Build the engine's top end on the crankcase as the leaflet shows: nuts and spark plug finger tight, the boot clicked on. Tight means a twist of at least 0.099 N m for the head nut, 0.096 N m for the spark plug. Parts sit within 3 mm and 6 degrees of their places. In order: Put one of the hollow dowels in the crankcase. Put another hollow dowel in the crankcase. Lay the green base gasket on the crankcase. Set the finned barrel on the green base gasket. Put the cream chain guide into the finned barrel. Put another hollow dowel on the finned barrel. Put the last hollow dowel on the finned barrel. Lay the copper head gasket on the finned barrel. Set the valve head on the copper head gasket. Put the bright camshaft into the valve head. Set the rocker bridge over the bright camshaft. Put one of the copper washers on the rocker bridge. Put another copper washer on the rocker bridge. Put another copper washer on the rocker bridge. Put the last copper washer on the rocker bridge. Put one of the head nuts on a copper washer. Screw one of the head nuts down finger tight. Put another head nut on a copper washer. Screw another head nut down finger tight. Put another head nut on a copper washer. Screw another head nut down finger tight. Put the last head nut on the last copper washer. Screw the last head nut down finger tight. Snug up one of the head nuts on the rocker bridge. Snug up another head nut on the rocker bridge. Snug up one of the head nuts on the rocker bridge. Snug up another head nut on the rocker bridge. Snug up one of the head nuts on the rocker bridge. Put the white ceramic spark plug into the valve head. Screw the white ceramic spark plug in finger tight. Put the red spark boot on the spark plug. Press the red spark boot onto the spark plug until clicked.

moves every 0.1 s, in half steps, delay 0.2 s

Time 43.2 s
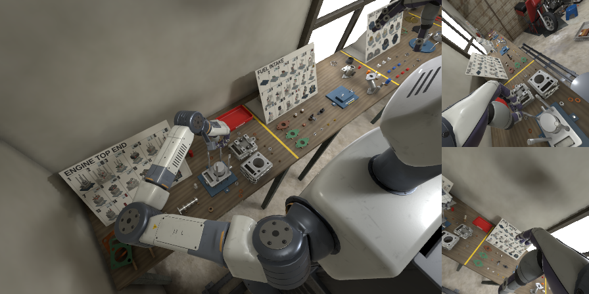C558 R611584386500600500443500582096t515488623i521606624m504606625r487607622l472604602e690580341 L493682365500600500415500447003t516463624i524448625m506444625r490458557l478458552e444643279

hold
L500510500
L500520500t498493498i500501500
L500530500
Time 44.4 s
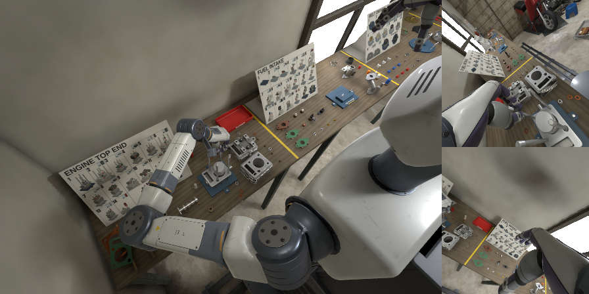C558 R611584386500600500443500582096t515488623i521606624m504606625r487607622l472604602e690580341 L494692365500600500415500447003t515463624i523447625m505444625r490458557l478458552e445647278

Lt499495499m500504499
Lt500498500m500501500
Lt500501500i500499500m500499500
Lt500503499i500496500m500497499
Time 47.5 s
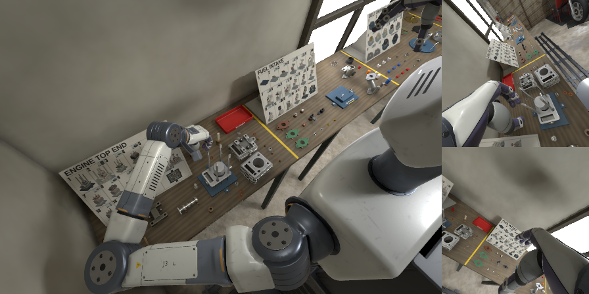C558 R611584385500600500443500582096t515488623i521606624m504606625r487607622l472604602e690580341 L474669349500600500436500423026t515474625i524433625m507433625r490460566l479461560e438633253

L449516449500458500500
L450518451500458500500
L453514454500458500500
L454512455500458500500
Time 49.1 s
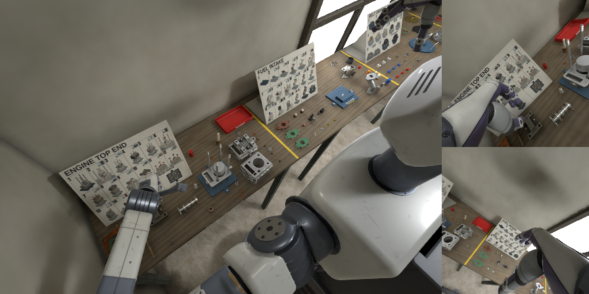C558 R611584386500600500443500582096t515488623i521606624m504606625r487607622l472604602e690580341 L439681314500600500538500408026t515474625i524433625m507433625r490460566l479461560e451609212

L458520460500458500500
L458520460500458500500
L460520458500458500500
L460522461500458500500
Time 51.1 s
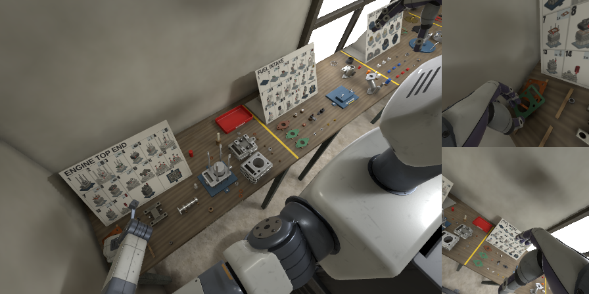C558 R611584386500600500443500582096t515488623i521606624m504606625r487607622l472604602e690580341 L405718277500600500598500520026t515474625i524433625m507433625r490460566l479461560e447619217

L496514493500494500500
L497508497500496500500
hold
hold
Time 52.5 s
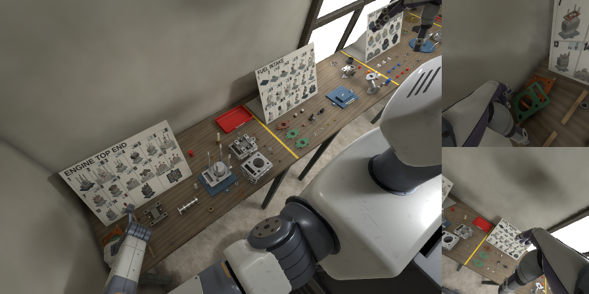C558 R611584386500600500443500582096t515488623i521606624m504606625r487607622l472604602e690580341 L404723274500600500596500529069t515509624i517396624m506455580r490460566l479461560e447622219

L500506500t500489501i499512502
L500516500i500512502
L500526500t500487500i500514499e494510514
L500530500t500490496i500511492
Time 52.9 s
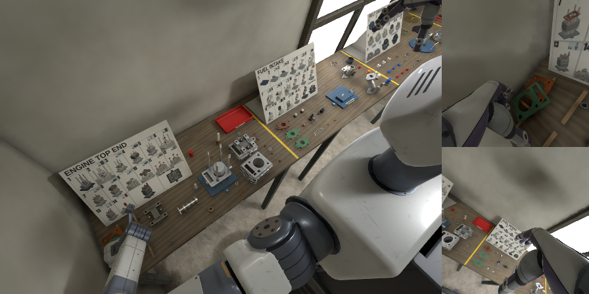C558 R611584386500600500443500582096t515488623i521606624m504606625r487607622l472604602e690580341 L404723274500600500596500529068t515509624i515397624m506456574r490460566l479461560e447623219

L497528503t500489489i500512485
L500530503t501488484i501511485
L499524501t501491486i501510490
L499518501t501487492i501510496
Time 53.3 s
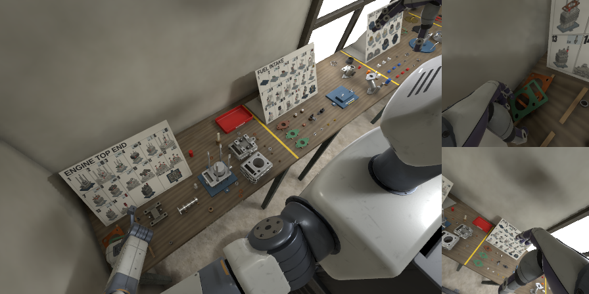C558 R611584386500600500443500582096t515488623i521606624m504606625r487607622l472604602e690580341 L404728274500600500596500529041t515492620i515417617m506456574r490460566l479461560e446625222

Lt501490497i501506499
L500504500t501495499i501505500
L500502500i500503500
hold
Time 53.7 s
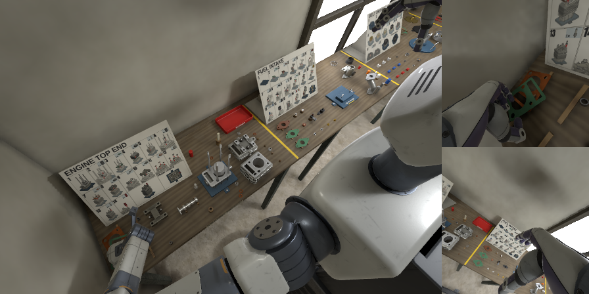C558 R611584386500600500443500582096t515488623i521606624m504606625r487607622l472604602e690580341 L404732275500600500596500529020t516478607i517429608m506456574r490460566l479461560e446627223

Lt500499500i500501500
Lt499500500i500501500
Lt500497499i501504499m500500498r500500498l500499498
L500502500t500499500i500501500m499500500r499500500l500499500
L501506499t501498500i500499500m500500501r500500501l500500501
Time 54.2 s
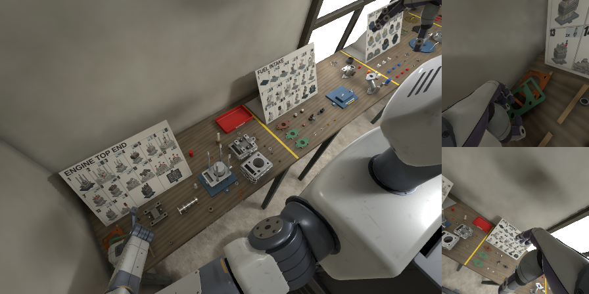C558 R611584386500600500443500582096t515488623i521606624m504606625r487607622l472604602e690580341 L404732275500600500596500529017t517476606i517432608m506456574r490460566l479461560e446628223

L503512497t500499501r500500501
L503516497
L501518499
L500518497
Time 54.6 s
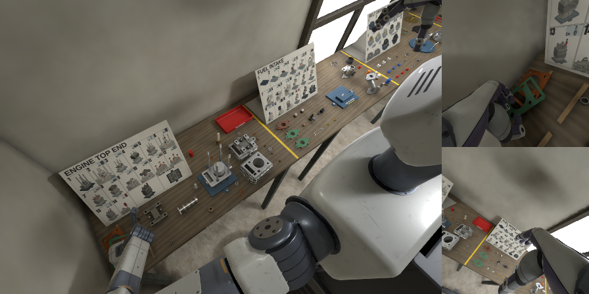C558 R611584386500600500443500582096t515488623i521606624m504606625r487607622l472604602e690580341 L404732275500600500596500529015t517474606i517433607m506456574r490460566l479461560e446628223

L499518496
L497518497
L496518498
L500514500
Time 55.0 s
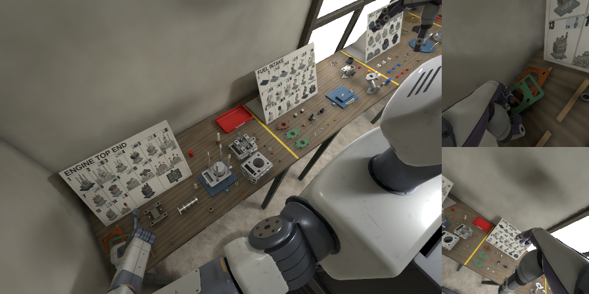C558 R611584386500600500443500582096t515488623i521606624m504606625r487607622l472604602e690580341 L404736274500600500596500529015t517474607i517432608m506456574r490460566l479461560e445630224

L501510499
hold
hold
Li500500501
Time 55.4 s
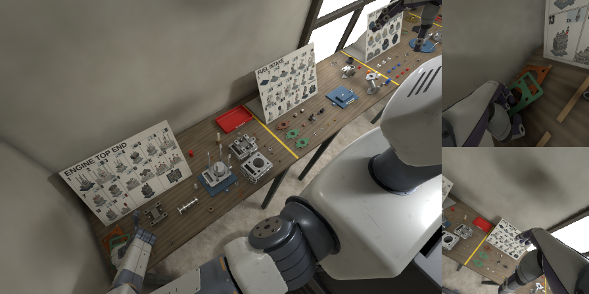C558 R611584386500600500443500582096t515488623i521606624m504606625r487607622l472604602e690580341 L403739274500600500596500529015t517474607i517432607m506456574r490460566l479461560e445632225

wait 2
Lt500495500i500504501
hold
Li500505501
Li501505500
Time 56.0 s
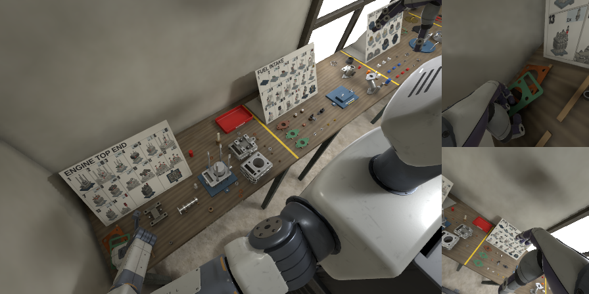C558 R611584386500600500443500582096t515488623i521606624m504606625r487607622l472604602e690580341 L404739274500600500596500529011t517472607i517434608m506456574r490460566l479461560e445632225

Lt501499500i501505500
Lt501502500i501505500
Lt500503500i500505500
Lt500499499i500502499m500500499l500500499
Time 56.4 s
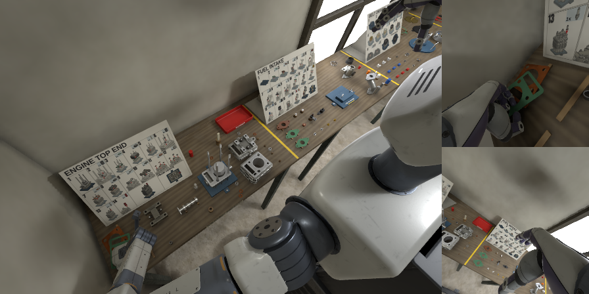C558 R611584386500600500443500582096t515488623i521606624m504606625r487607622l472604602e690580341 L404739274500600500596500529006t518469607i518440608m506456574r490460566l479461560e445632225

Lt500496498i500503497m500500497r500500497l500500497
Li501503497l501500497
Lt500496499i501504498m500500497r500500497
Lt500498500m500500497r500500497l501499497
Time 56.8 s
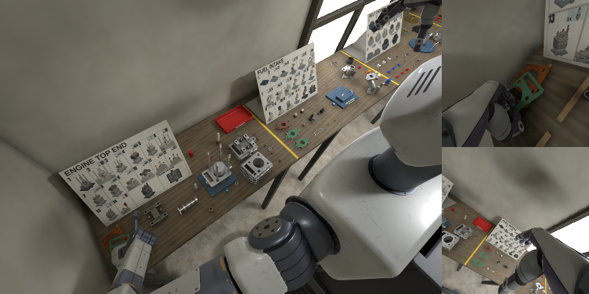C558 R611584386500600500443500582096t515488623i521606624m504606625r487607622l472604602e690580341 L403739274500600500596500529004t518468606i518441608m506456573r490460564l479461558e445632225

Lm500500497
Lm500500497r500500497l500500498
Lm500500497r500500497l500500498
Lm500500497r500499498
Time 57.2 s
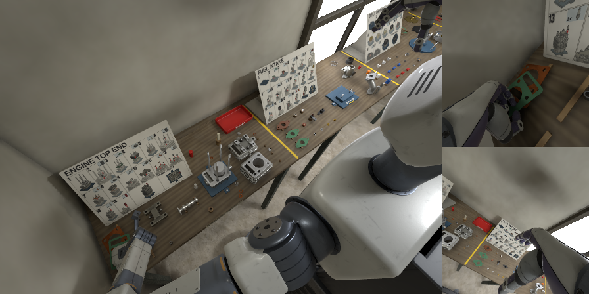C558 R611584386500600500443500582096t515488623i521606624m504606625r487607622l472604602e690580341 L404739274500600500596500529003t518467606i518441608m507456569r490460561l479460555e445632225

Lm500500497r500499498l500499498
Lm500499498
L501494501r499499499l500499499
L501488501
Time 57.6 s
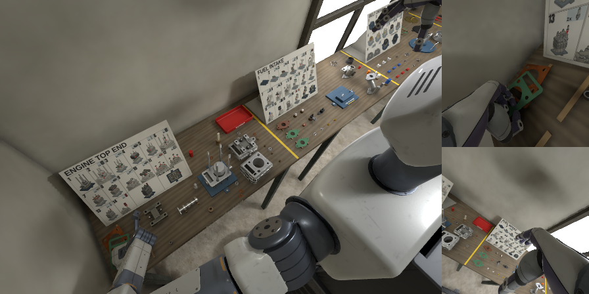C558 R611584386500600500443500582096t515488623i521606624m504606625r487607622l472604602e690580341 L404739274500600500596500529003t518467606i518441608m507456566r490459559l479460553e445632225

L501482501i501505497r500499499
L506480503t500498499i501506497
L504480502t500498499i500503499r500499500
L501480501i500502500m500501502r500500502l500500501
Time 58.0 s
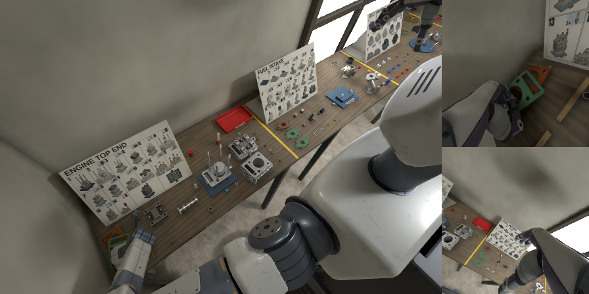C558 R611584386500600500443500582096t515488623i521606624m504606625r487607622l472604602e690580341 L404738274500600500596500529003t518467606i519443607m507455564r490458558l478459552e445631225

L500478500l500501502
L501478501t500499499m500501503r500501502
L503480503
L501480501
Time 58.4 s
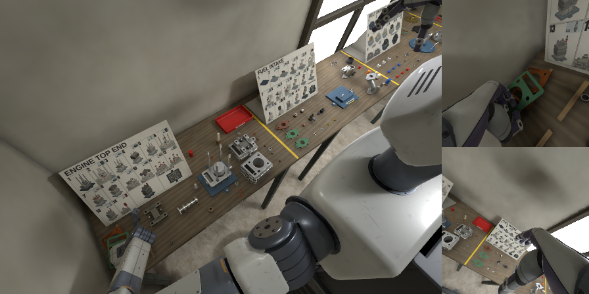C558 R611584386500600500443500582096t515488623i521606624m504606625r487607622l472604602e690580341 L404734274500600500596500529002t517466606i518443608m507456566r490458559l478459553e446628223

L500484500
L500490500
L500496500
hold
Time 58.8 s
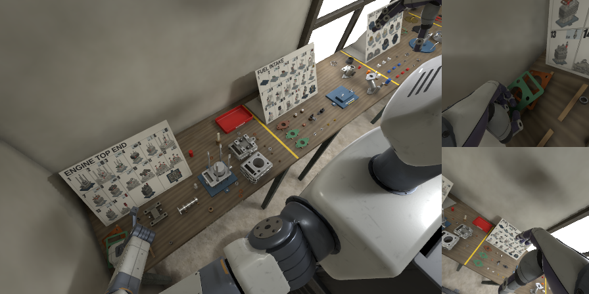C558 R611584386500600500443500582096t515488623i521606624m504606625r487607622l472604602e690580341 L405730274500600500596500529002t517466606i518442608m507457568r490459560l478460554e446626222

hold
hold
L504486504500504500500
L507472507500508500500
L511454512500514500500
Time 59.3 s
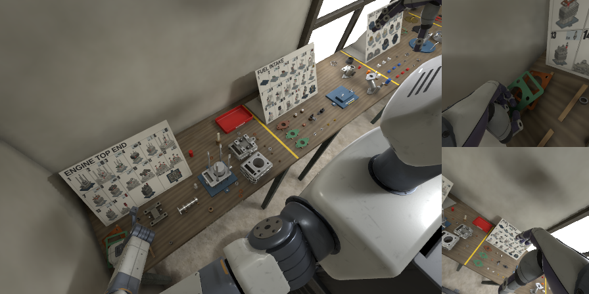C558 R611584386500600500443500582096t515488623i521606624m504606625r487607622l472604602e690580341 L405729274500600500596500529002t517466606i518442608m507457568r490459560l478460554e446626222

L515444513500518500500
L518430516500522500500
L519422517500526500500
L524420519500532500500
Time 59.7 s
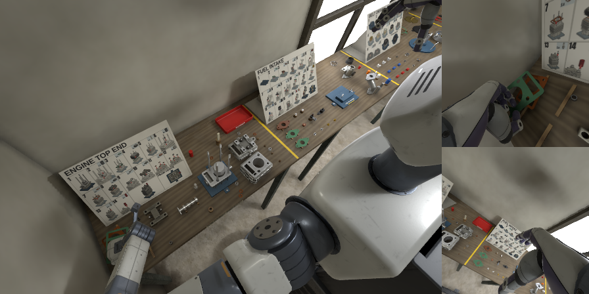C558 R611584386500600500443500582096t515488623i521606624m504606625r487607622l472604602e690580341 L407720277500600500598500520002t517466606i518442608m507457568r490459560l478460554e447621219

L528426523500538500500
L526438527500542500500
L525448532499544499500
L522458532500544497500
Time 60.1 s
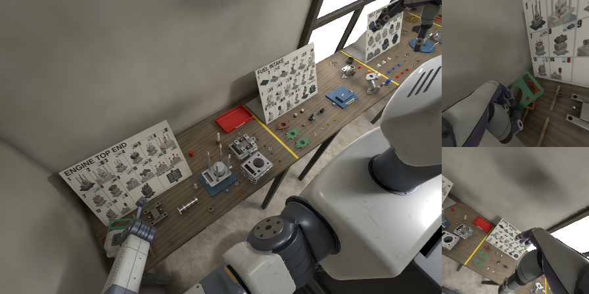C558 R611584386500600500443500582096t515488623i521606624m504606625r487607622l472604602e690580341 L412706280500600500600500498002t517466606i518442608m507457568r490459560l478460554e450612213

L523464530501544499500
L522470529501544499500
L521470527500544500500
L519470526500542500500
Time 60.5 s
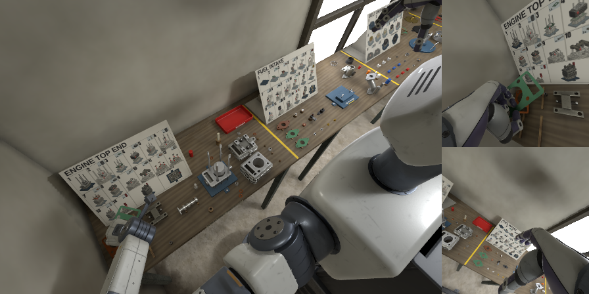C558 R611584386500600500443500582096t515488623i521606624m504606625r487607622l472604602e690580341 L416698286500600500595500469002t517466606i518442608m507457568r490459560l478460554e453606209

L519468526500542500500
L522472526501542499500
L522474526501544499500e510490490
L522474526501544499500
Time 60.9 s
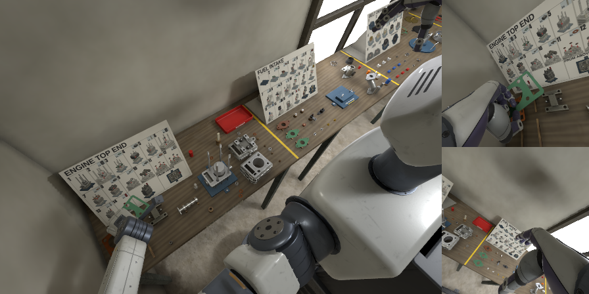C558 R611584386500600500443500582096t515488623i521606624m504606625r487607622l472604602e690580341 L420693291500600499585500447002t517466606i518443608m507457568r490459560l478460554e455602207

L522472526501544501500
L524474525500544500500
L525476526500544500500
L523478527501544499500
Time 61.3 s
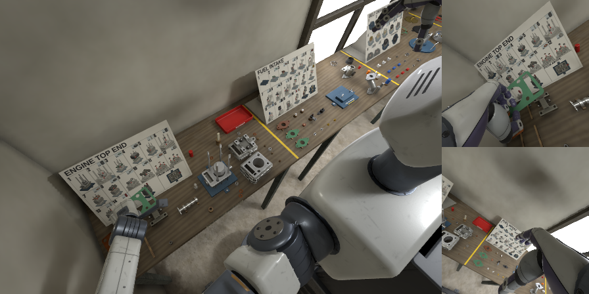C558 R611584386500600500443500582096t515488623i521606624m504606625r487607622l472604602e690580341 L424687296500600500563500423002t517466606i518443608m507457568r490459560l478460554e456600206

L523480527501544499500
L523482527500544500500
L523482527500544500500
L525484529500544500500
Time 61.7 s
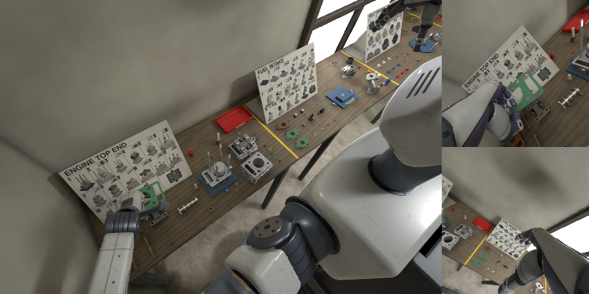C558 R611584386500600500443500582096t515488623i521606624m504606625r487607622l472604602e690580341 L429683302500600500539500408002t517466606i518443608m507457568r490459560l478460554e456599207

L523486530500544500500
L523488530500544500500
L525492529500544500500
L526490530500544500500
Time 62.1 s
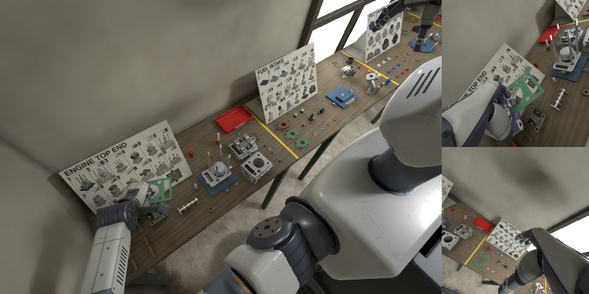C558 R611584386500600500443500582096t515488623i521606624m504606625r487607622l472604602e690580341 L434680307500600500511500401002t517466606i518443608m507457568r490459560l478460554e454602209

L528492529500544500500
L529492530501544499500
L529494530500544500500
L529494530500544500500
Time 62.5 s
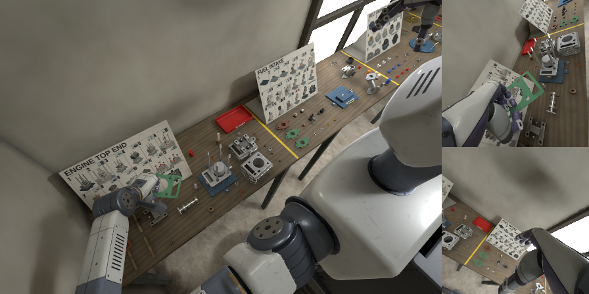C558 R611584386500600500443500582096t515488623i521606624m504606625r487607622l472604602e690580341 L439678313500600500482500402002t517466606i518443608m507457568r490459560l478460554e450608212

L529494530500544500500
L529494530499544499500
L528496532499542499500e479544550
L528496532500542500500
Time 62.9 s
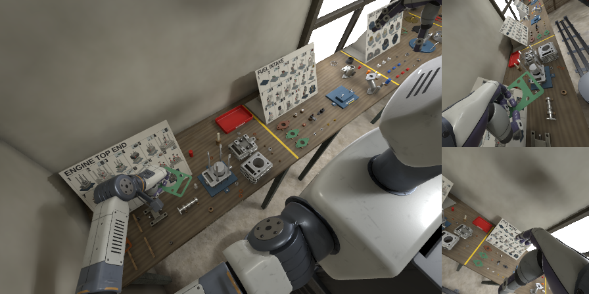C558 R611584386500600500443500582096t515488623i521606624m504606625r487607622l472604602e690580341 L444677319500600500454500411002t517466606i518443608m507457568r490459560l478460554e447617218

L528496532500544500500
L530494532500544500500
L530492532500544500500
L530494532500544500500
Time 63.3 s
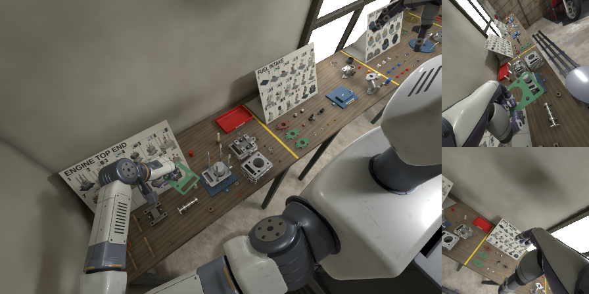C558 R611584386500600500443500582096t515488623i521606624m504606625r487607622l472604602e690580341 L450676324500600500431500428002t517466606i518443608m507457568r490459560l478460554e443625228

L528494532500544500500
L528496532500542500500
L529498533500542500500
L532500533500544500500
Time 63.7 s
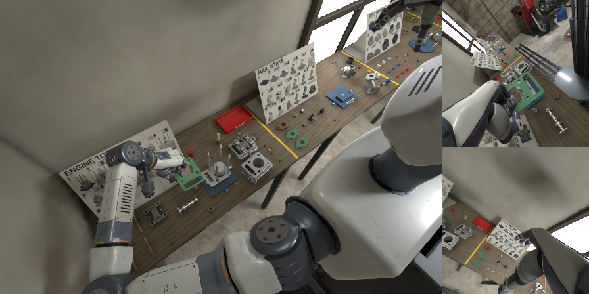C558 R611584386500600500443500582096t515488623i521606624m504606625r487607622l472604602e690580341 L455675331500600500413500451002t517466606i518443608m507457568r490459560l478460554e441633240

L533500535500544500500e497516575
L535500533500544500500
L535498533500542500500
L536500532501544499500
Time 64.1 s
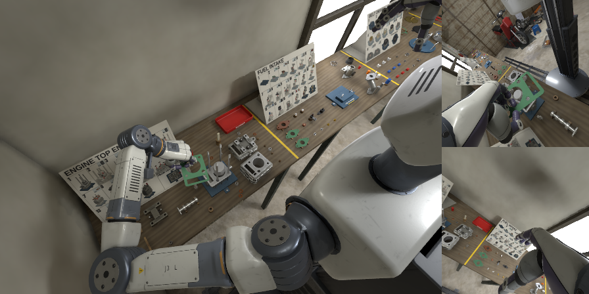C558 R611584386500600500443500582096t515488623i521606624m504606625r487607622l472604602e690580341 L461674337500600501403500478002t517466606i518443608m507457568r490459560l478460554e440637254

L533500532501544499500
L533500535500544500500
L536500538500544500500
L540500539501544499500e513496577
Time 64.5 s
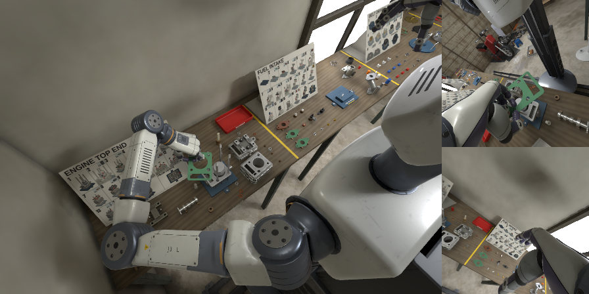C558 R611584386500600500443500582096t515488623i521606624m504606625r487607622l472604602e690580341 L468674343501600501400501507002t517466606i518443608m507457568r490459560l478460554e441640267

L540500536501542499500e510480571
L539500535501542499500e506464567
L539500532501544499500e511466567
L537502533501544499500e514466567
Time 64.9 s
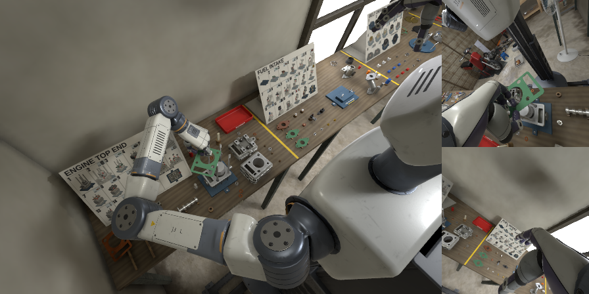C558 R611584386500600500443500582096t515488623i521606624m504606625r487607622l472604602e690580341 L475674350502600501406501535002t517466606i518443608m507457568r490459560l478460554e443639282

L536502532501542499500e518462565
L535506530503542500500e518456563
L533510529503542500500e521456563
L529520527501540499500e524464557
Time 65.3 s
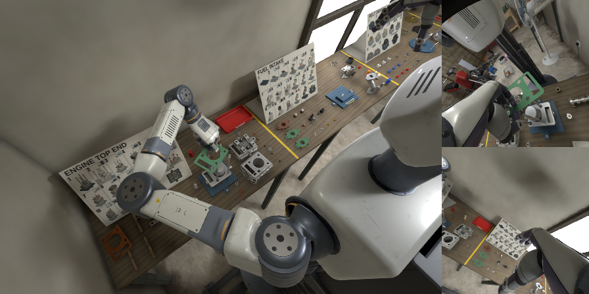C558 R611584386500600500443500582096t515488623i521606624m504606625r487607622l472604602e690580341 L482675356503600501420502560002t517466606i518443608m507457568r490459560l478460554e445632295

L522526526500536500500e527474554
L515528519500528500500e525490540
L511530512500522500500e519504529
L506522506501514499500
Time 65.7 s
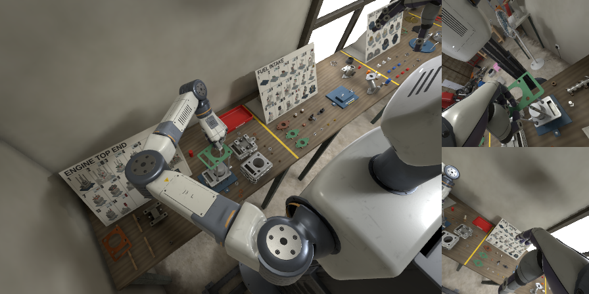C558 R611584386500600500443500582096t515488623i521606624m504606625r487607622l472604602e690580341 L487679362504600501438501578002t517466606i518443608m507457568r490459560l478460554e450625306

L503516503
L500506503501504501500
L501504501
L501502501
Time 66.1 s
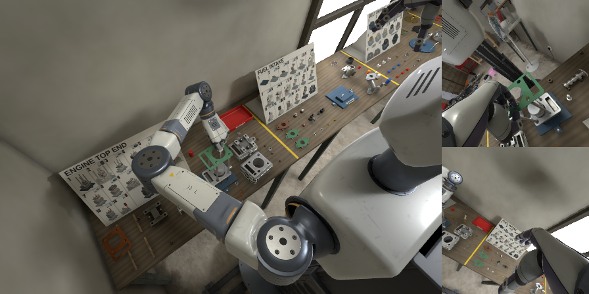C558 R611584386500600500443500582096t515488623i521606624m504606625r487607622l472604602e690580341 L488683363504600501444501583002t517466606i518443608m507457568r490459560l478460554e452626309

hold
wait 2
L500502500497500500500
L501506501496500498500
L503508503494500500500
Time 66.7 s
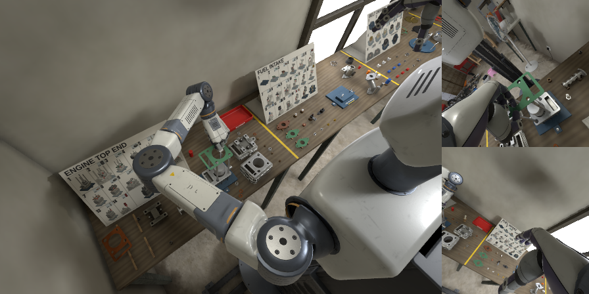C558 R611584386500600500443500582096t515488623i521606624m504606625r487607622l472604602e690580341 L488683363504600501445501584002t517466606i518443608m507457568r490459560l478460554e453626310

L501508504494500500500e508492511
L500506503e505484511
L499504501e501482504
hold
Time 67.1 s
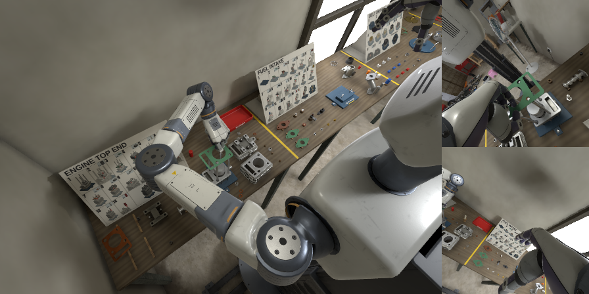C558 R611584386500600500443500582096t515488623i521606624m504606625r487607622l472604602e690580341 L489684363504600498445504584001t517466606i518443608m507457568r490459560l478460554e454627312

hold
hold
hold
hold
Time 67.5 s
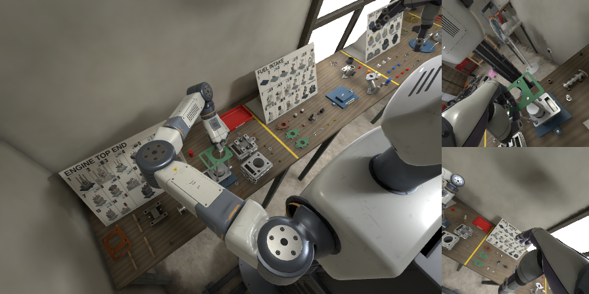C558 R611584386500600500443500582096t515488623i521606624m504606625r487607622l472604602e690580341 L489685363504600498445504584001t517466606i518443608m507457568r490459560l478460554e454624312

L499500499
hold
L500502497
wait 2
L500502500
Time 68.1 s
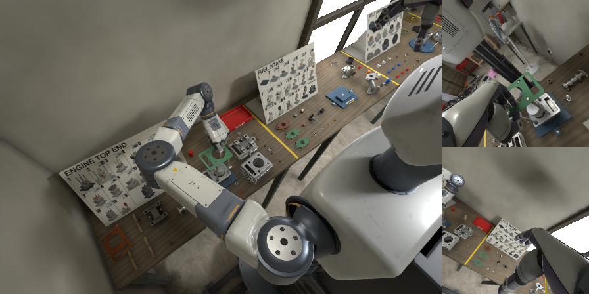C558 R611584386500600500443500582096t515488623i521606624m504606625r487607622l472604602e690580341 L489685363504600498445504584001t517466606i518443608m507457568r490459560l478460554e454624312

hold
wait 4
L499502501
L499506501
L499508501
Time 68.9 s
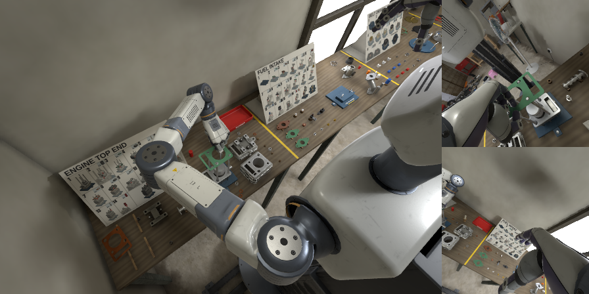C558 R611584386500600500443500582096t515488623i521606624m504606625r487607622l472604602e690580341 L489685363504600498445504584001t517466606i518443608m507457568r490459560l478460554e454625312

L500508500
L500508500
L500510500
L500510500
